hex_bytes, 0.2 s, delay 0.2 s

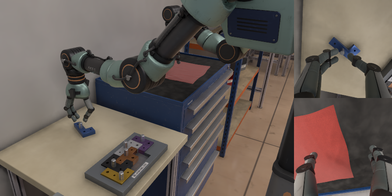R 116 383 1182, 0 100 0, -67 0 -74, 126, tips 0 -75 146, 12 74 147, -12 74 147. L -246 493 851, 0 100 0, 96 0 -28, 21, tips 0 20 145, 12 -19 146, -12 -19 146. Base. Camera 1416, 1 43 90, 100 -2 0

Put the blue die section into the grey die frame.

8008008008008008000008008008008008008008008008007FF7FA851800800800F368007C780080082C800800836800800800800
